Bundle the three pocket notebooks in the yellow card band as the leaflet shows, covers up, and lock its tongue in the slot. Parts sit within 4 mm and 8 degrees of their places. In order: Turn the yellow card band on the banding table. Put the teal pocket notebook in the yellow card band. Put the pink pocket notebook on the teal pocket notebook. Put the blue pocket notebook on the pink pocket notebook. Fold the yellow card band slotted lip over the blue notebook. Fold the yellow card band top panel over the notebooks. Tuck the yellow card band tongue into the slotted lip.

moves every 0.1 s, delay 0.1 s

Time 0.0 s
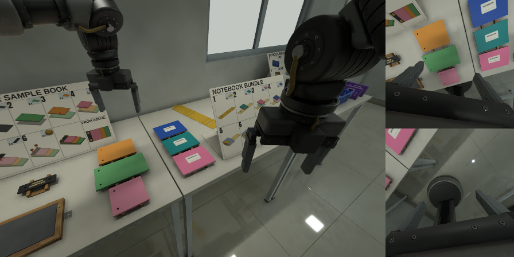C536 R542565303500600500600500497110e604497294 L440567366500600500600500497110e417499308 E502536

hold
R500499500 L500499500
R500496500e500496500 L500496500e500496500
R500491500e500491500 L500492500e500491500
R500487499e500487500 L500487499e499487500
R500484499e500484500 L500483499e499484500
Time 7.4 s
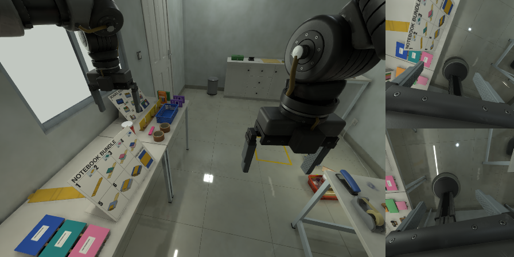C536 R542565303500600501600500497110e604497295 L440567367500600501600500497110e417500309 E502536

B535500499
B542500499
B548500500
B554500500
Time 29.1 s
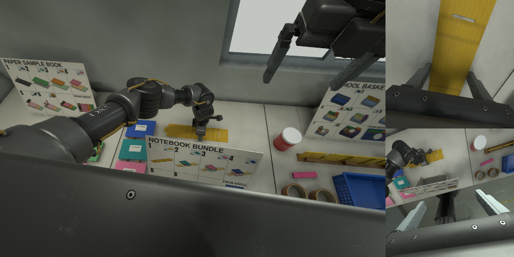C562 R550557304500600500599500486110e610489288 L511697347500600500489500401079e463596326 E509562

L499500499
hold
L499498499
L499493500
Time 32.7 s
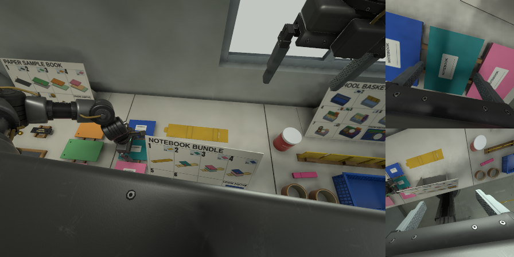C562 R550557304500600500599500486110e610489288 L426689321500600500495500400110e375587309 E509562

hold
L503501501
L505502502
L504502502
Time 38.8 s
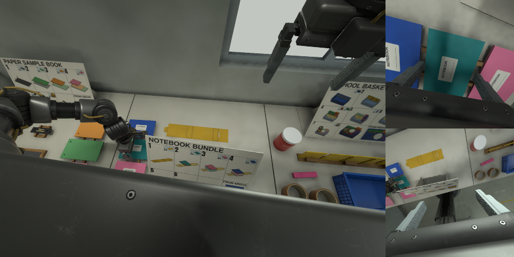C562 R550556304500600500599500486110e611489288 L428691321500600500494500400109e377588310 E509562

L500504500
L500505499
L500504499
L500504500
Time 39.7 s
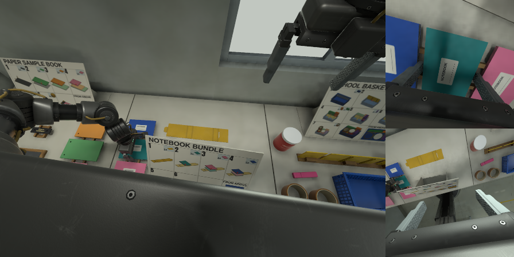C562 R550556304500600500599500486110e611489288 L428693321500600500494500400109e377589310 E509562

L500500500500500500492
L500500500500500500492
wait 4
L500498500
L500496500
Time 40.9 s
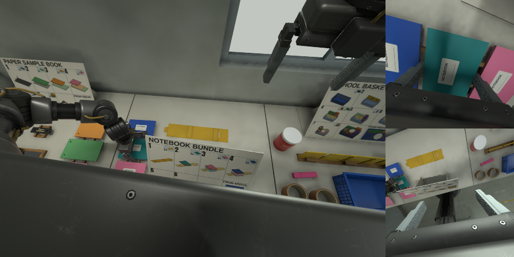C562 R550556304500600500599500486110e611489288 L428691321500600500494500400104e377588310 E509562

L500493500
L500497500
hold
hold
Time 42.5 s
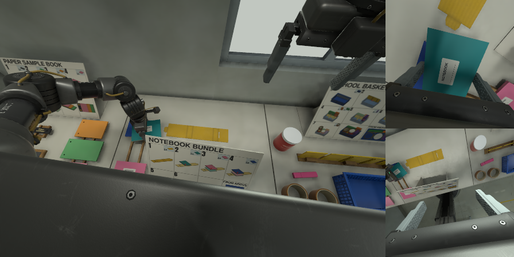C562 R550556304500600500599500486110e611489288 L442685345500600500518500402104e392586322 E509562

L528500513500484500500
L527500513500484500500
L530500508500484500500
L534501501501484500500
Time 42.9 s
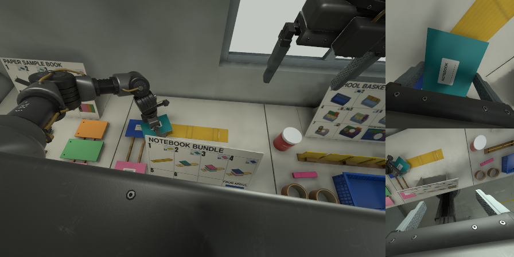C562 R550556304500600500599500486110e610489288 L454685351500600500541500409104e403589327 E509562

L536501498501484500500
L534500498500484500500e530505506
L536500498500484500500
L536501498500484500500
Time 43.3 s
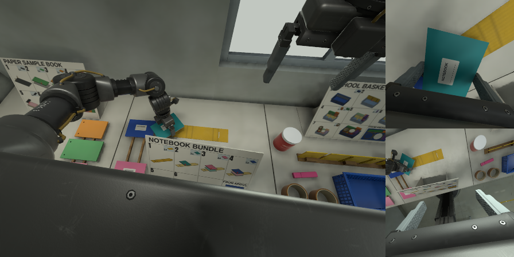C562 R550556304500600500599500486110e610489288 L468686351500600500562500421104e415593329 E509562

L536502497500483500500
L536502498500483500500
L535502498500484500500
L534502498500484500500
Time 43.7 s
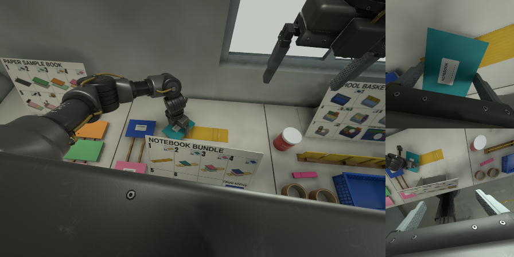C562 R550557304500600500599500486110e611489288 L484687350500600500579500439104e429596330 E509562

L532503498500484500500
L531504498501484500500
L530504497501484500500
L530505496500483500500
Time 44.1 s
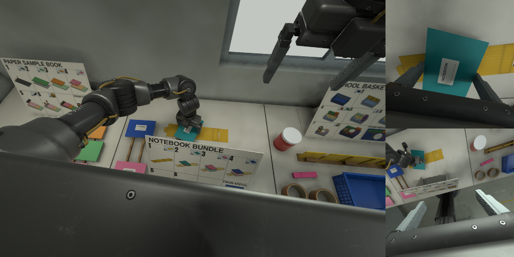C562 R550556304500600500599500486110e610489288 L497689349500600500591500459104e443598329 E509562

L529505496500483499500
L528506496500484499500
L521506497500489500500
L514507498500493500500
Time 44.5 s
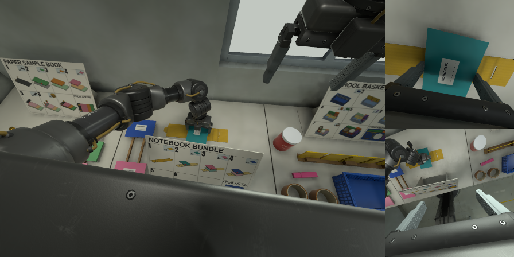C562 R550556304500600500599500486110e610489288 L509691348500600500598499482104e455601326 E509562

L509507499501495500500
L508507499501496500500
L505505499500497500500
L502504499
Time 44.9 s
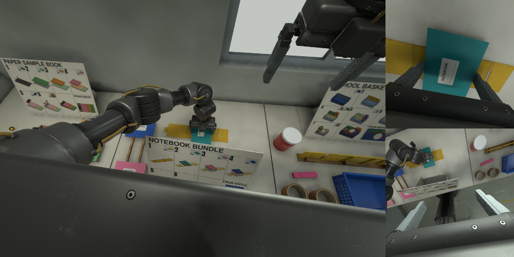C562 R550556304500600500599500486110e611489288 L513694347500600500599500489104e462602323 E509562

hold
hold
hold
L500500500
L500501500
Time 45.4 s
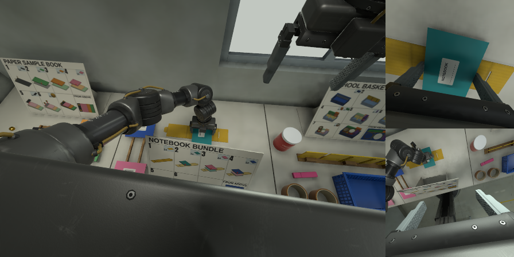C562 R550556304500600500599500486110e611489288 L513695347500600500599500489104e463602323 E509562

L500502500
L500502500
hold
hold
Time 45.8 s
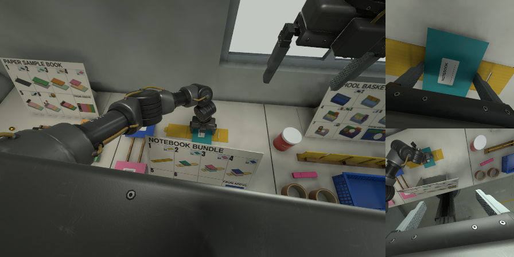C562 R550557304500600500599500486110e610489288 L513696347500600500599500489104e463602322 E509562

hold
L500500500500500500514
hold
hold
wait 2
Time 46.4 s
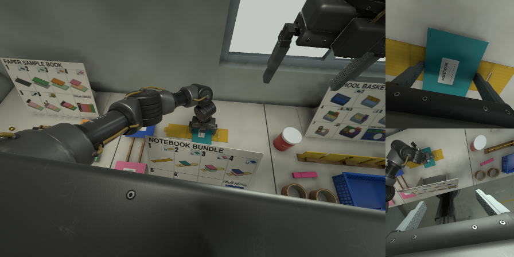C562 R550556304500600500599500486110e610489288 L513696347500600500599500489110e463602322 E509562

hold
L500497500
L500493500
L500487500
L498482500500501500500e492491509
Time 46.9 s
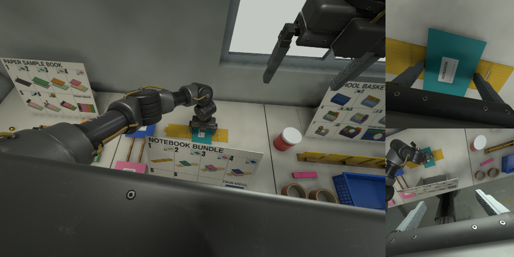C562 R550557304500600500599500486110e610489288 L513694347500600500599500489110e463602323 E509562

L490479500500505500500
L480479501500510500500
L469485502500514500500e466490514
L464493502500516500500e465485515
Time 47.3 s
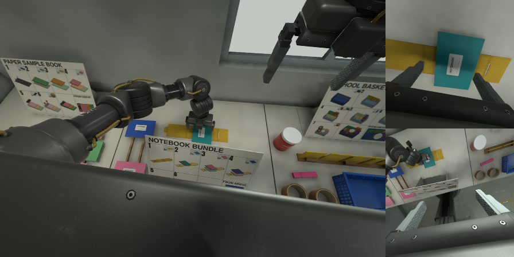C562 R550556304500600500599500486110e610489288 L508685347500600501598500480110e455598327 E509562

L462496502499517500500e465484514
L462496503499517500500e465488510
L463496503500517500500
L464497503500517500500
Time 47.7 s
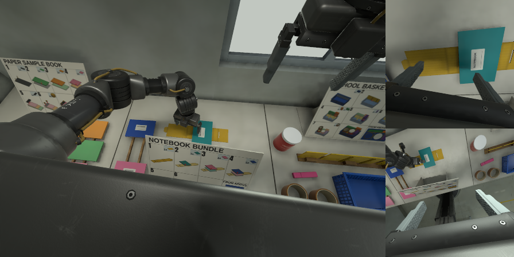C562 R550557304500600500599500486110e611489288 L492684348500600500590500456110e440593332 E509562

L463497503500517501500
L462497504499516501500
L463497504499516500500
L464497504500517500500
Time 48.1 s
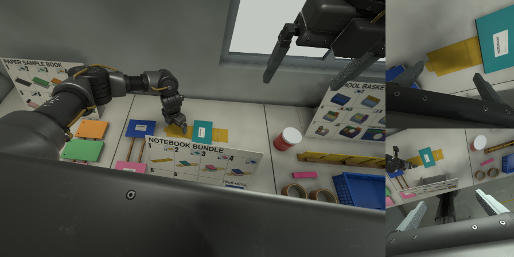C562 R550556304500600500599500486110e611489288 L476682350500600500577500436110e426590333 E509562

L462496503500517500500
L461496503500517500500e467487497
L462496504500517500500
L463496503500517500500
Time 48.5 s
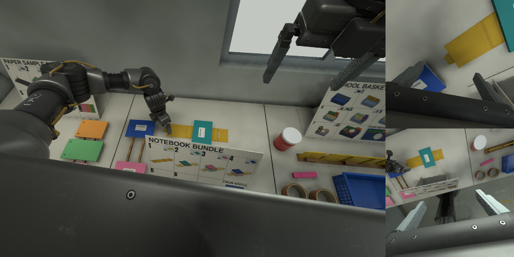C562 R550557304500600500599500486110e611489288 L460681351500600500558500418110e411586332 E509562

L464498496500517500500
L465501487500517500500
L466502482500518500500
L466500481500518500500
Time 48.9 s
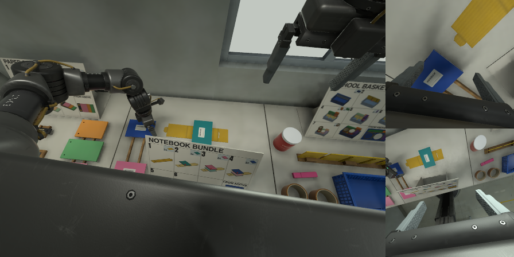C562 R550557304500600500599500486110e611489288 L445681348500600500535500406110e398582328 E509562

L467499481500518500500
L468500479500517500500
L477500470500513500500
L487501459500509500500
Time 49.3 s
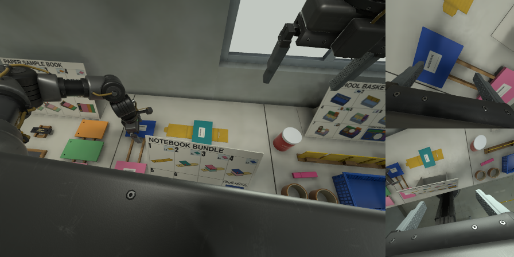C562 R550557304500600500599500486110e611489288 L432681340500600501511501401110e385580321 E509562

L493502453499507500500
L493503453499506500500
L492503453500506500500
L492503453500507500500
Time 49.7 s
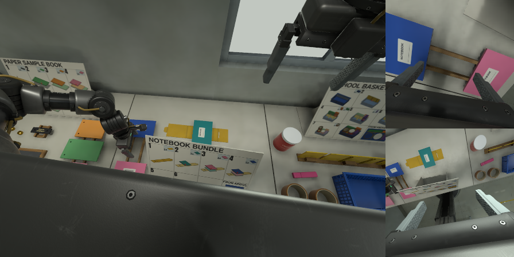C562 R550557304500600500599500486110e611489288 L429681320500600500500500400110e376581314 E509562

L492503453500507500500
L492504456500506500500
L495506464
L497509473499502500500e496507491
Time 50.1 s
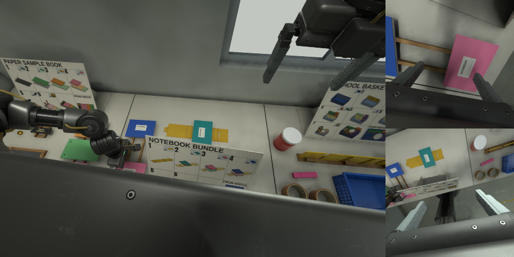C562 R550557304500600500599500486110e611489288 L425683302500600501491501400110e370584306 E509562

L498511477e498507493
L498510481
L498508486
L499507494
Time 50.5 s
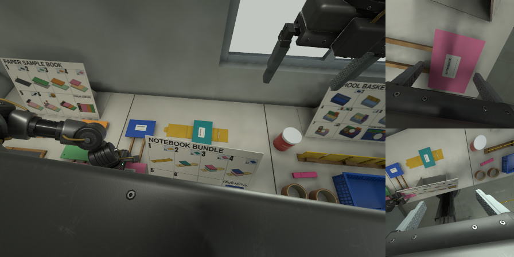C562 R550556304500600500599500486110e610489288 L425687292500600500490500401110e369587302 E509562

L499506497
L500506499
hold
hold
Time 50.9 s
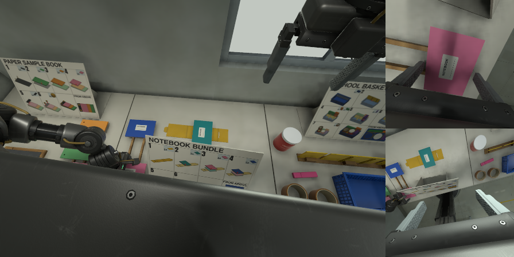C562 R550556304500600500599500486110e611489288 L424690291500600500490500401110e369588300 E509562

hold
L501501500
L501502500
L501504500
L501506500
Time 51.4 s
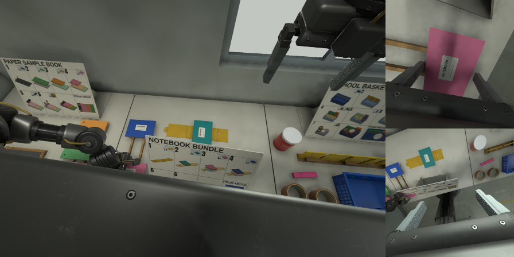C562 R550556304500600500599500486110e611489288 L424690291500600500490500401110e369589300 E509562

L500507500
L500507500
L500505500
hold
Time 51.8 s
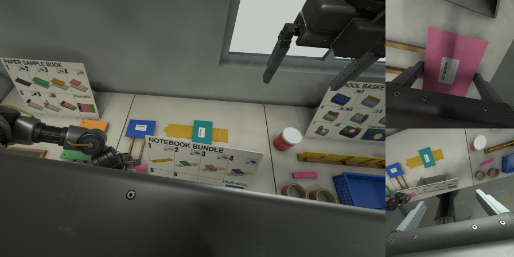C562 R550556304500600500599500486110e611489288 L425693291500600500490500400110e369590300 E509562

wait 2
L500499500500500500492
hold
L500500500
L500500500500500500492
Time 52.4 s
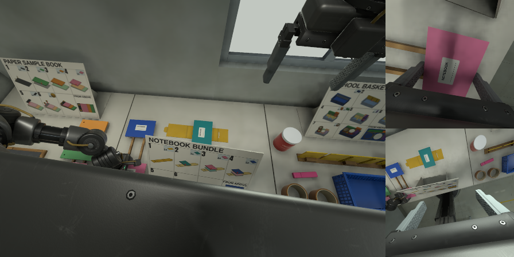C562 R550556304500600500599500486110e611489288 L425693291500600500490500400105e369591300 E509562

hold
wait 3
L500499500501501500500
L500497500
L500494499
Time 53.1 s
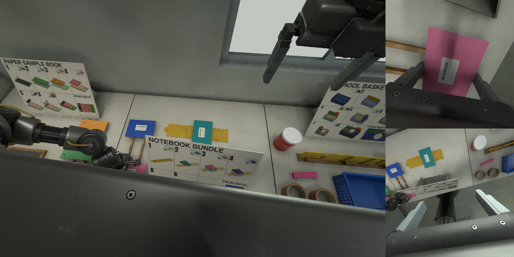C562 R550556304500600500599500486110e611489288 L425693291500600500490500401104e369591299 E509562

L500491501
L500488505
L500486510
L501489516
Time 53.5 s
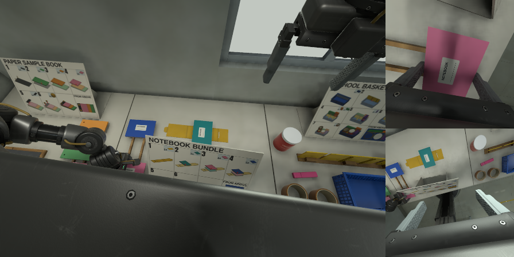C562 R550556304500600500599500486110e611489288 L425690292500600501489501401104e369589300 E509562

L502493519
L502495522
L502495524
L504496529500499500500
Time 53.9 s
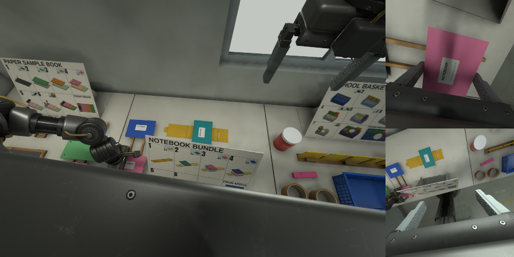C562 R550556304500600500599500486110e611489288 L425686300500600501489501401104e370586303 E509562

L506498534500498500500e512494517
L507500537500498500500
L507501539500498500500
L507500538500498500500
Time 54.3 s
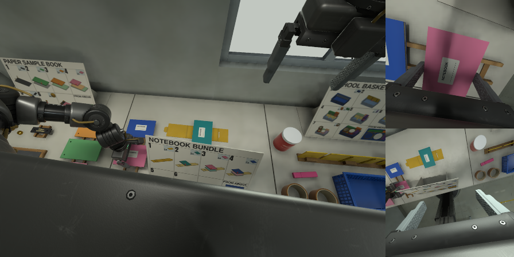C562 R550556304500600500599500486110e611489288 L427685313500600500491500400104e374583310 E509562

L507499539500497500500
L511498538500494501500
L516498538501492501500
L518499538501491500500
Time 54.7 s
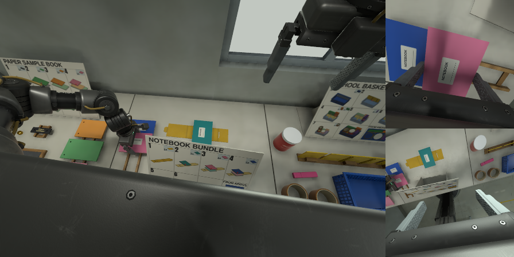C562 R550556304500600500599500486110e611489288 L430685330500600500497500400104e380583316 E509562

L519500536500490500500e525500518
L521500527500488500500e526502516
L524500517501487500500e525504513
L525500512501486500500
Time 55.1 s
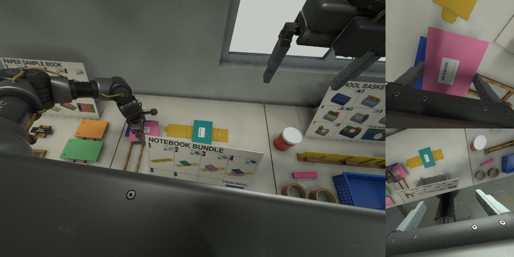C562 R550556304500600500599500486110e610489288 L438685344500600500512500401104e391584323 E509562

L526499511500485500500
L527499511500485500500
L527500511500485500500
L529500506500484500500
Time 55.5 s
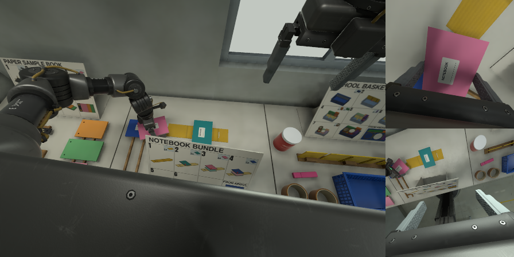C562 R550556304500600500599500486110e611489288 L449685349500600500533500405104e401586327 E509562

L532500499500484500500
L534500497501484500500
L535500499500484500500
L535500499500484500500
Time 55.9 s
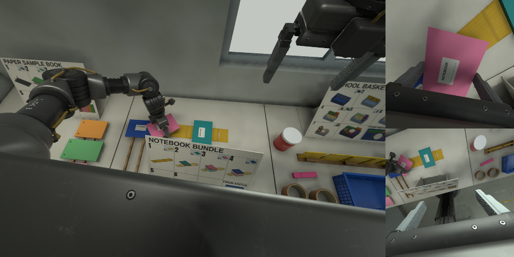C562 R550556304500600500599500486110e611489288 L462686350500600500554500416104e412590330 E509562

L535500498500484500500
L536500498500483500500
L537500498500483500500
L536501498500484500500e535504501
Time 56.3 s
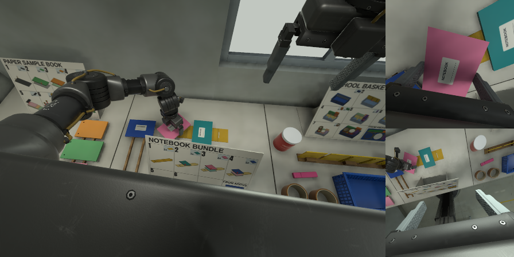C562 R550556304500600500599500486110e610489288 L477686350500600500573500432104e425594331 E509562

L535501498501484500500e535503500
L533502498501484500500e532504498
L531504497500484500500
L529505496500484500500
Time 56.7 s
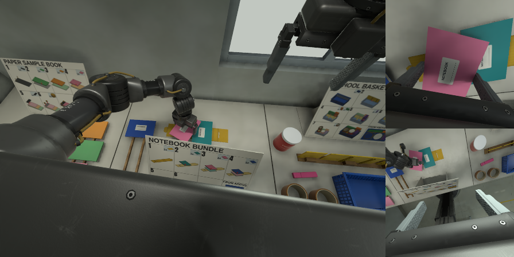C562 R550557304500600500599500486110e610489288 L492687349500600500587501451104e439595331 E509562

L529505496500483500500
L530505495500483499500
L529504496501484499500
L522504497501489500500
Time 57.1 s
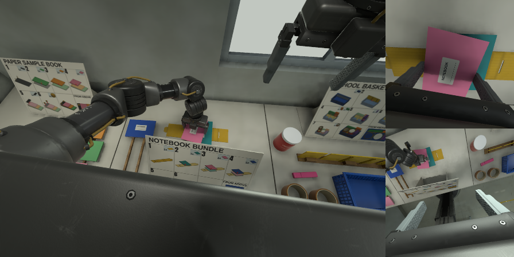C562 R550556304500600500599500486110e610489288 L505689347500600500596500474104e452598328 E509562

L514505498500493500500
L510506498500495500500
L508506498500496500500
L505505499
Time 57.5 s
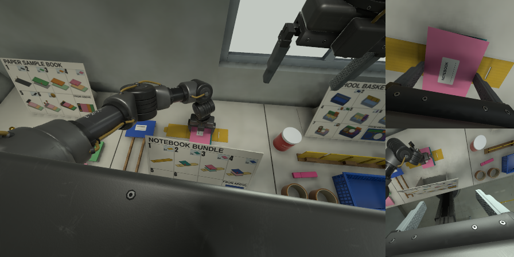C562 R550556304500600500599500486110e610489288 L512691346500600500599500487104e460599325 E509562

L502504499500499500500
hold
L500500500
hold
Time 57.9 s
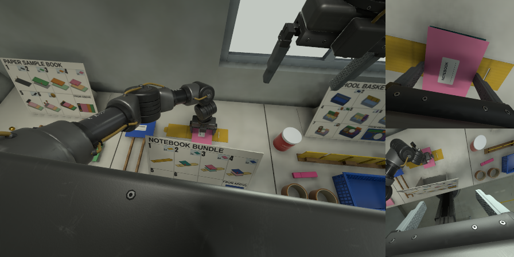C562 R550556304500600500599500486110e610489288 L513693346500600500599500489104e462600324 E509562

hold
L500500500500499500500
L499501501
L499502500
L500502500
hold
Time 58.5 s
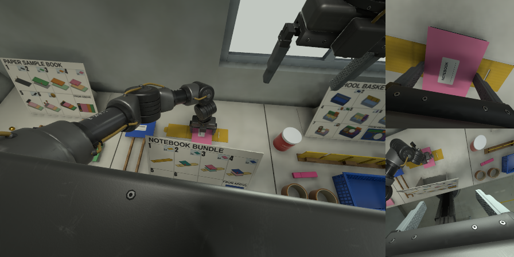C562 R550556304500600500599500486110e610489288 L513694346500600500599500490104e463600324 E509562

L500500500
hold
hold
L500500500500500500514
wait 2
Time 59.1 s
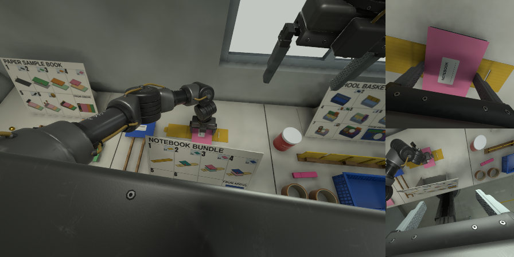C562 R550556304500600500599500486110e610489288 L513694346500600500599500490104e463600324 E509562

hold
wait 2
L500497500
L499494499500500499500
L499489500
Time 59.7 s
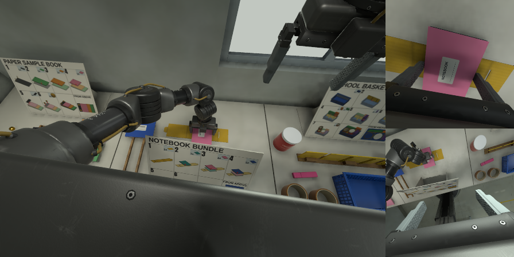C562 R550556304500600500599500486110e610489288 L513694346500600500599500490110e463600324 E509562

L497485500500501500500
L490483502500505500500
L480484504500510500500
L471490504500514500500e470492512
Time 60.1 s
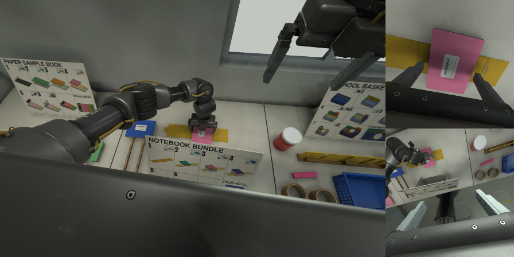C562 R550556304500600500599500486110e610489288 L511688347500600500599500487110e458598326 E509562

L465496504500517500500e467490512
L462499503500518500500e465489511
L462500502499518500500e464491508
L463499502499518500500e465493505
